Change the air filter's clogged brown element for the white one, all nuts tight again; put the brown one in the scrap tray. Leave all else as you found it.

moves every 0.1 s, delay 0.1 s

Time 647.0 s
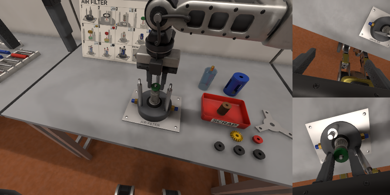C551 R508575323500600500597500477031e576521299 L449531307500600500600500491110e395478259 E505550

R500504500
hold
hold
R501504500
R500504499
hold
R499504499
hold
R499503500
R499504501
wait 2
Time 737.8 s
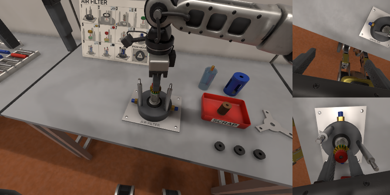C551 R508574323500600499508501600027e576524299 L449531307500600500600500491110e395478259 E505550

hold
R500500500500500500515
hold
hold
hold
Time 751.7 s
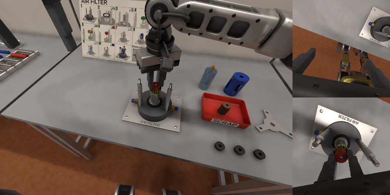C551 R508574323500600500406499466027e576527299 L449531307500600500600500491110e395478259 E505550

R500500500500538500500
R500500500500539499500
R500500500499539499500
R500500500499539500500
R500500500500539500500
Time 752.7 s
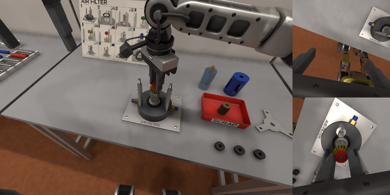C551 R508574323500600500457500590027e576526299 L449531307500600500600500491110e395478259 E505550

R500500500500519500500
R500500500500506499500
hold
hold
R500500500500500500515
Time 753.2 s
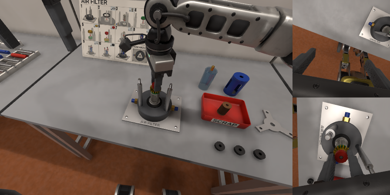C551 R508574323500600499479501598027e576526299 L449531307500600500600500491110e395478259 E505550

hold
hold
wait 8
R500500500500495500500
R500500500500483500500
R500500500500473500500
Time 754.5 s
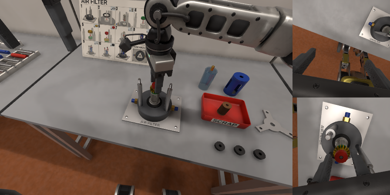C551 R508574323500600499477501597042e576526299 L449531307500600500600500491110e395478259 E505550

R500500500500470501500
R500500500500469501500
R500500500500469500500
R500500500500469500500
R500500500500469500500
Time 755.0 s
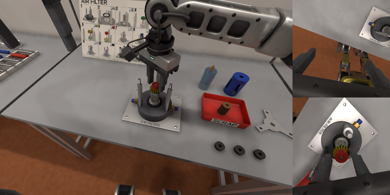C551 R508574323500600499430500571042e576526299 L449531307500600500600500491110e395478259 E505550

R500500500500469501500
R500500500500469501500
R500500500501469500500
R500500500501469500500
R500500500500469500500
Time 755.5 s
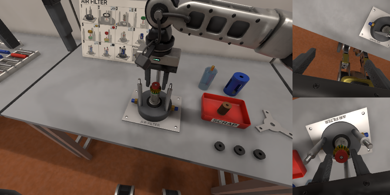C551 R508574323499600499404500527042e576527299 L449531307500600500600500491110e395478259 E505550

R500500500500469501500
R500500500500469501500
R500500500500469500500
R500500500500469500500
R499500500500469500500
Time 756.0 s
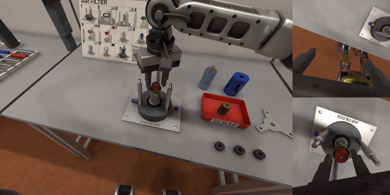C551 R508574323499600499407499464042e576527299 L449531307500600500600500491110e395478259 E505550

R499500500500469500500
R500500500500469501500
R500500500500469501500
R500500500500469500500
R500500500500469500500
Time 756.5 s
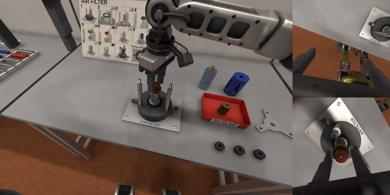C551 R508574323499600499442499419042e576527299 L449531307500600500600500491110e395478259 E505550

R500500500500469500500
R501500500500469501500
R500500500500469501500
R500500500500469500500
R500500500500473500500
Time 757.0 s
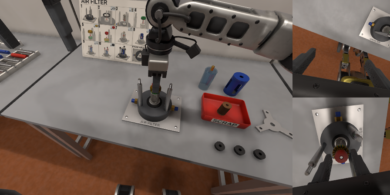C551 R508574323499600499496499400042e576528299 L449531307500600500600500491110e395478259 E505550

R501500500500485500500
hold
R500500500
hold
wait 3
R500500500500500500496
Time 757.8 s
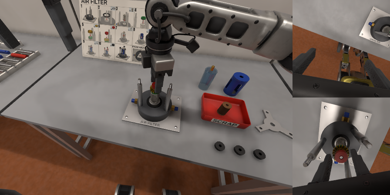C551 R508574323499600498521499402042e576528299 L449531307500600500600500491110e395478259 E505550

hold
R500500500500500500496
hold
R500500500500500500496
hold
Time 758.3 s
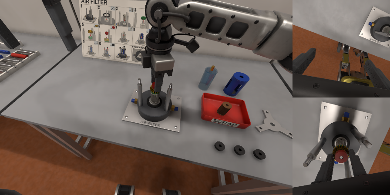C551 R508574323499600498521499402034e576528299 L449531307500600500600500491110e395478259 E505550

R500500500500500500496
hold
R500500500500500500496
hold
R500500500500500500496
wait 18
R500500500500506500500
R500500500500522500500
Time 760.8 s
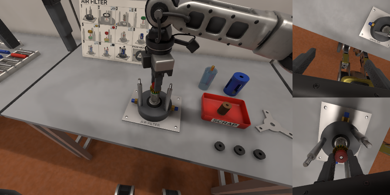C551 R508574323499600498521499402027e576528299 L449531307500600500600500491110e395478259 E505550

R500500500500535500500
R500500500500539499500
R500500500500540499500
R500500500500540499500
R500500500500540500500
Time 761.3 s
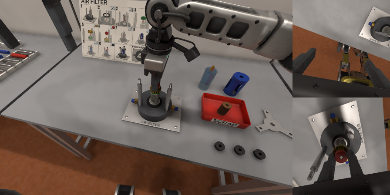C551 R508574323499600499463499407027e576528299 L449531307500600500600500491110e395478259 E505550

R500500500500540500500
R500500500500540499500
R500500500500540499500
R500500500500541499500
R500500500500541500500
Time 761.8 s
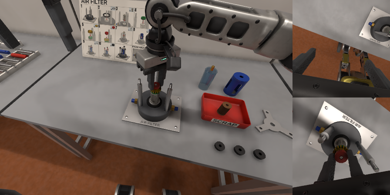C551 R508574323499600499410499456027e576527299 L449531307500600500600500491110e395478259 E505550

R500500500500540499500
R500500500500540499500
R500500500500540499500
R500500500500540500500
R500500500500541500500
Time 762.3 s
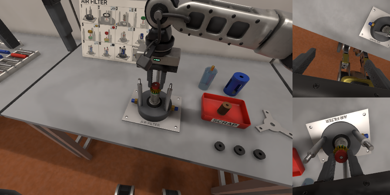C551 R508574323500600500402500522027e576527299 L449531307500600500600500491110e395478259 E505550

R500500500500541500500
R500500500500540500500
R500500500500540500496
R500500500499541499500
R500500500499535499500
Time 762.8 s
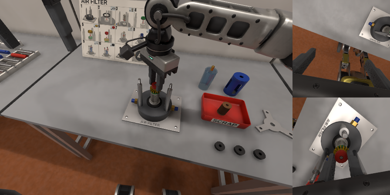C551 R508574323500600500449500586027e576527299 L449531307500600500600500491110e395478259 E505550

R500500500500520500506
hold
hold
hold
hold
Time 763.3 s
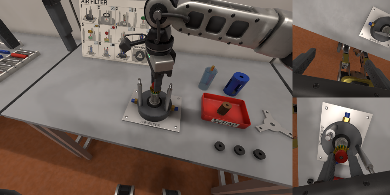C551 R508574323500600499479500598027e576526299 L449531307500600500600500491110e395478259 E505550

R500500500500500500515
hold
hold
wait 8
R500500500500495500500
R500500500500483500500
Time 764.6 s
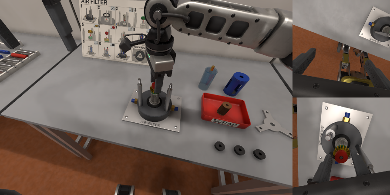C551 R508574323500600500479500598042e576526299 L449531307500600500600500491110e395478259 E505550

R500500500500473500500
R500500500500470500500
R500500500500469501500
R500500500500469501500
R500500500500469500500
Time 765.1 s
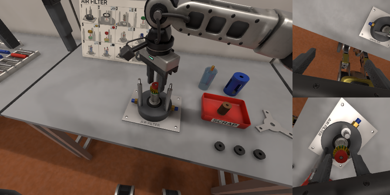C551 R508574323499600499434500575042e576527299 L449531307500600500600500491110e395478259 E505550

R500500500500469500500
R500500501500469500500
R501500501500469501500
R500500500500469501500
R500500499501469500500
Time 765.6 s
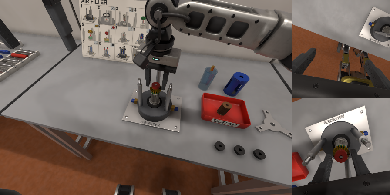C551 R508574324499600499405500532042e576527299 L449531307500600500600500491110e395478259 E505550

R500500499501469500500
R500500500500469500500
R500500500500469500500
R500500500500469501500
R500500500500469501500
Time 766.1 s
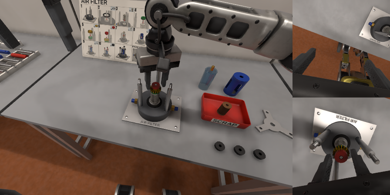C551 R508574323499600499405499469042e576527299 L449531307500600500600500491110e395478259 E505550

R500500500500469500500
R500500500500469500500
R500500500500469500500
R500500500500469500500
R500500500500469500500
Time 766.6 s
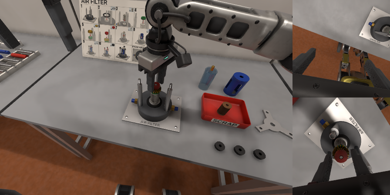C551 R508574323499600499437499422042e576528299 L449531307500600500600500491110e395478259 E505550

R500500500500469501500
R500500500500469501500
R501501500500469500500
R500500500500469500500
R500500500500469500500
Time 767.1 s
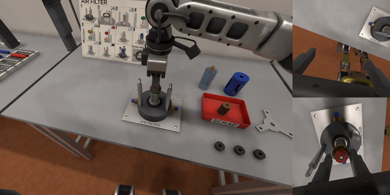C551 R508574323499600499490498400042e576528299 L449531307500600500600500491110e395478259 E505550

R500500500500473500500
R500500500500485500500
hold
hold
hold
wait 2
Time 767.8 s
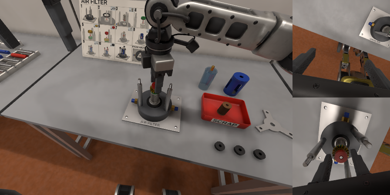C551 R508574323500600498521498402042e576528299 L449531307500600500600500491110e395478259 E505550

hold
R500500500500500500496
hold
R500500500500500500496
hold
R500500500500500500496
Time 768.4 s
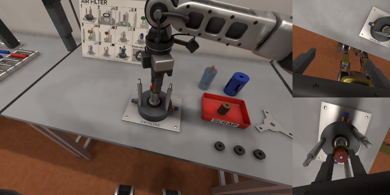C551 R508574323500600498521498402034e576528299 L449531307500600500600500491110e395478259 E505550

hold
R500500500500500500496
hold
R500500500500500500496
hold
R500500500500500500496
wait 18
R500500500500506500500
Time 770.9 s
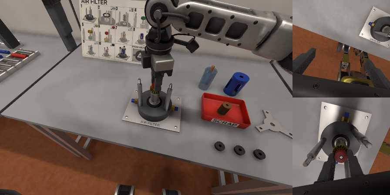C551 R508574323500600498521499402027e576528299 L449531307500600500600500491110e395478259 E505550

R500500500500522500500
R500500500500535500500
R500500500500540500500
R500500500500540500506
R500500500499540499500
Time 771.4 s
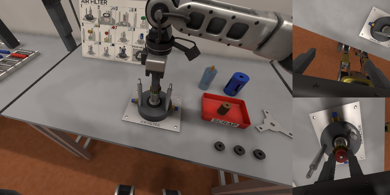C551 R508574323499600499478499402027e576528299 L449531307500600500600500491110e395478259 E505550

R500500500499537499500
R500500500500527500500
R500501500500518500500
R500501500500514500500
R500501500500513500500
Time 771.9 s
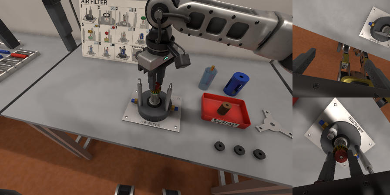C551 R508574323499600499428499431027e576528299 L449531307500600500600500491110e395478259 E505550

R500500500500513500500
R500500500500513500506
R500500500500513500506
R500500500500514500500
R500500500499515500500
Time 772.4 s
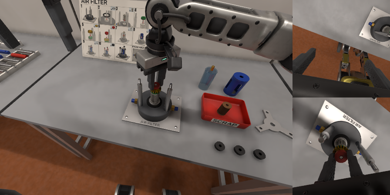C551 R508574323499600500413499450026e576528299 L449531307500600500600500491110e395478259 E505550

R500500500499515500500
R500500500500514500500
R500500500500514500500
R500500500500514500506
R500500500500514500500
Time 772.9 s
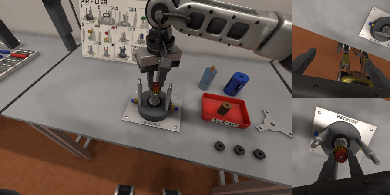C551 R508574323499600499404499473028e576528299 L449531307500600500600500491110e395478259 E505550

R500500500500514500500
R500500500500514500500
R500500500500514500500
R500500500500518499500
R500500500500528499500
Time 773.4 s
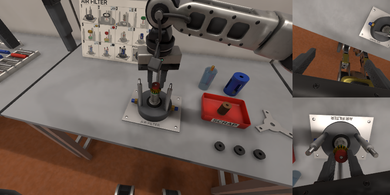C551 R508574323499600500400499499027e576528299 L449531307500600500600500491110e395478259 E505550

R500500500500536500500
R500500500500539500506
R500500500500541500500
R500500500499541500506
R500500500500537500500
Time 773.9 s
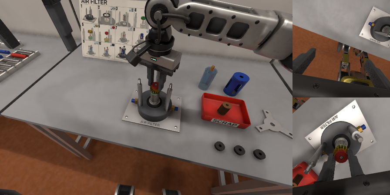C551 R508574323500600500417500556028e576527299 L449531307500600500600500491110e395478259 E505550

R500500500500526500500
R500500500500517500506
R500500500500514500506
R500500500500514500500
R500500500500514500500
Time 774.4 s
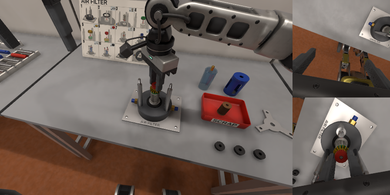C551 R508574323500600500453500588027e576527299 L449531307500600500600500491110e395478259 E505550

R500500500500514500500
R500500500500514500500
R500500500499514499500
R500500500499512499500
R500500500500507500500
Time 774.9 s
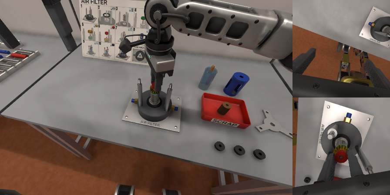C551 R508574323500600500473500596028e576527299 L449531307500600500600500491110e395478259 E505550

hold
hold
R500500500500500500515
hold
hold
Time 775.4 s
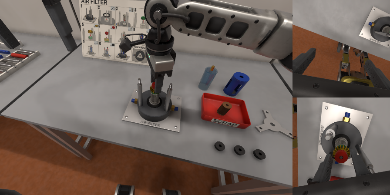C551 R508574323500600499479501598041e576527299 L449531307500600500600500491110e395478259 E505550

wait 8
R500500500500495500500
R500500500500483500500
R500500500500473500500
R500500500500469500500
R500500500500469500500
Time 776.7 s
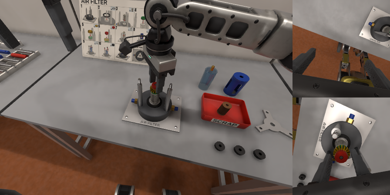C551 R508574323500600499458501591042e576527299 L449531307500600500600500491110e395478259 E505550

R500500500500469501500
R500500500500474501500
R500500500500486500500
hold
hold
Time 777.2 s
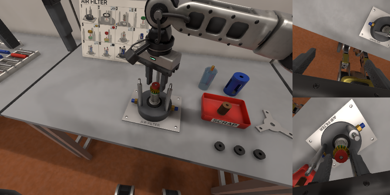C551 R508574323499600499422500562042e576527299 L449531307500600500600500491110e395478259 E505550

hold
R501500500
hold
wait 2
R500500500500500500460
R500500500500500500460
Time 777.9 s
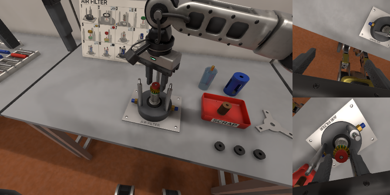C551 R508574323500600499421500562042e576527299 L449531307500600500600500491110e395478259 E505550

R500500500500500500470
R500500500
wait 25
R500500500500501500500
R500500500500505500500
R500500500500509500500
R500500500500510500500
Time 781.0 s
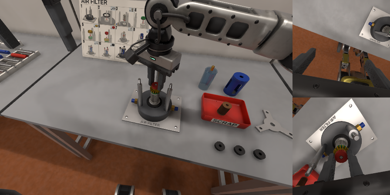C551 R508574323500600499424500565027e576527299 L449531307500600500600500491110e395478259 E505550

R500500500500508500500
R500500500500506500500
R500500500500504500500
R500500500500504500500
R500500500500504500500
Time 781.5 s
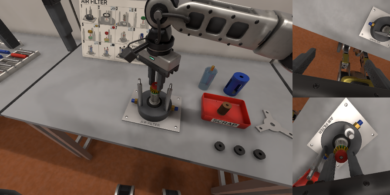C551 R508574323500600499432500573026e576527299 L449531307500600500600500491110e395478259 E505550

R500500500500504500500
R500500500500503500500
R500500500500503500500
R500500500500505500500
R500500500500508500500
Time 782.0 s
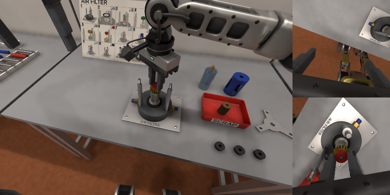C551 R508574323499600500437500577026e576527299 L449531307500600500600500491110e395478259 E505550

R500500500500509500500
R500500500500510500500
R500500500500511500500
R500500500500512500500
R500500500500497500500
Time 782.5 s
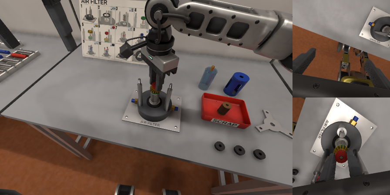C551 R508574323499600500450500587025e576527299 L449531307500600500600500491110e395478259 E505550

hold
hold
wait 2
R500500500500499500517
hold
hold
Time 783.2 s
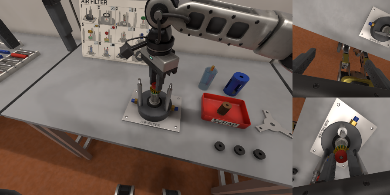C551 R508574323499600500447500585025e576527299 L449531307500600500600500491110e395478259 E505550

hold
hold
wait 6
R500500500500500500473
hold
hold
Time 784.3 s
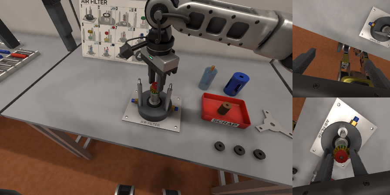C551 R508574323499600500447500585025e576527299 L449531307500600500600500491110e395478259 E505550

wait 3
R500500500500502500500
R500500500500504500500
R500500500500505500500
R500500500500506500500
R500500500500505500500
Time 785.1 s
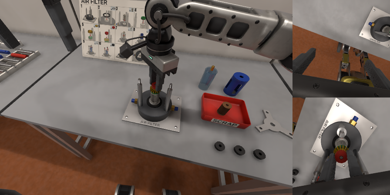C551 R508574323499600500450500586025e576527299 L449531307500600500600500491110e395478259 E505550

R500500500500504500500
R500500500500503500500
R500500500500503500500
R500500500500503500500
R500500500500504500500
